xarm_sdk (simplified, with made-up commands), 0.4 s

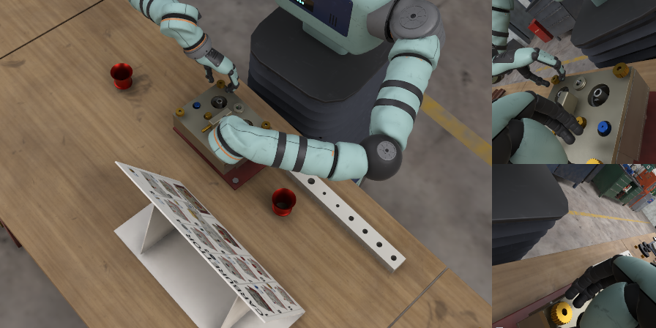R 336 -84 924, -1 -1 -100, -29 96 -1, 33, tips 13 16 105, 17 63 105, 4 62 105. L 464 56 946, 0 0 -100, 67 74 0, 34, tips 12 -16 104, 18 -62 105, 4 -62 105. Base. Camera 1057 512 2143, -42 -29 -86, -65 76 6
right.set_servo_cartesian([336.4, -84.3, 924.3, -179.7, -0.4, -163.0])
right.set_gripper_position(353)
right.move_thumb(13.0, 16.4, 104.5)
right.move_index(17.4, 62.6, 104.9)
right.move_middle(3.8, 62.3, 105.1)
left.set_servo_cartesian([464.4, 55.6, 946.1, 179.8, 0.2, 137.8])
left.set_gripper_position(354)
left.move_thumb(12.2, -16.0, 104.4)
left.move_index(18.0, -62.3, 104.9)
left.move_middle(3.7, -62.1, 104.9)
base.move(0.0, 0.0, 0.0)

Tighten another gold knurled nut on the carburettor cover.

right.set_servo_cartesian([336.4, -84.1, 924.1, -179.8, -0.2, -159.0])
right.move_thumb(13.6, 16.8, 104.7)
right.move_index(17.5, 63.1, 105.0)
right.move_middle(4.4, 63.1, 105.1)
left.set_servo_cartesian([440.3, 59.7, 946.9, 180.1, -0.1, 149.2])
left.set_gripper_position(353)
left.move_thumb(12.1, -16.1, 104.4)
left.move_index(18.0, -62.2, 104.9)
left.move_middle(3.7, -62.0, 104.9)
base.move(0.1, 0.0, 0.0)
